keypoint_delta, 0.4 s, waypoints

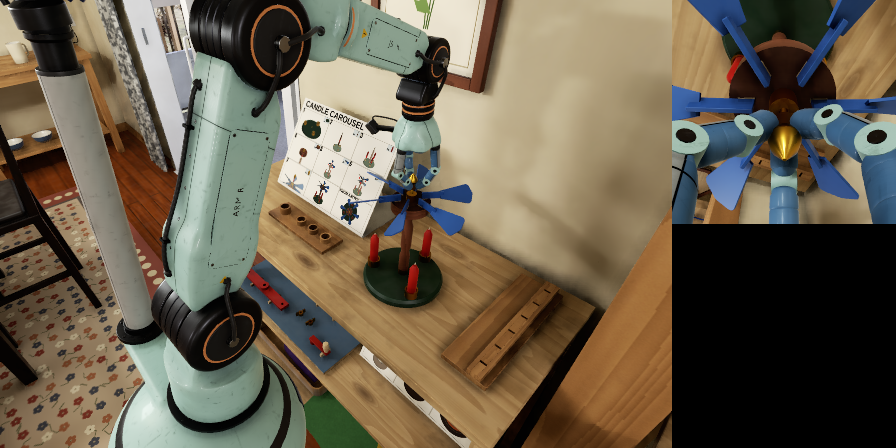R 153 446 705, 5 100 2, 79 -5 61, 9, tips 0 -13 145, 12 6 145, -10 6 145. Base. Camera 735, -1 62 79, 100 2 0

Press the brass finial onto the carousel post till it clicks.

R499509500491500494509499507t500523485i470483475m530482475
